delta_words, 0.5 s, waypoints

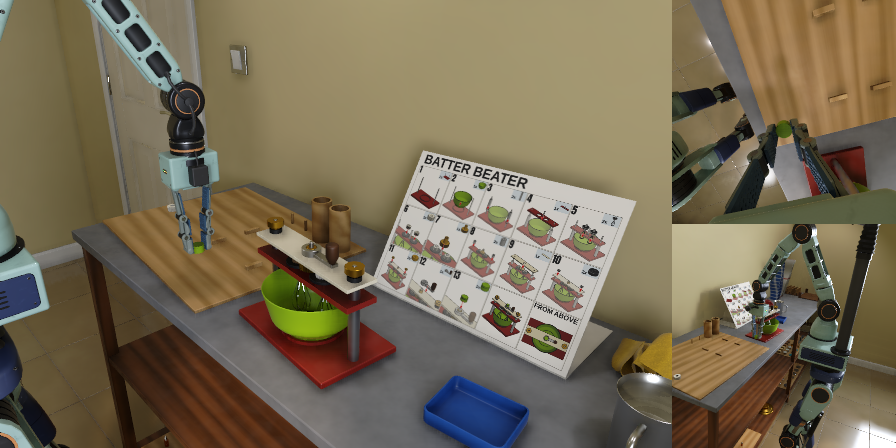R -279 446 970, -1 100 -1, 79 1 61, 24. Base. Camera 559, 0 39 92, 100 0 0

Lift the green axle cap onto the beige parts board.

R left 35 down 72 away 23 tipaway 1 close 24 B500500500
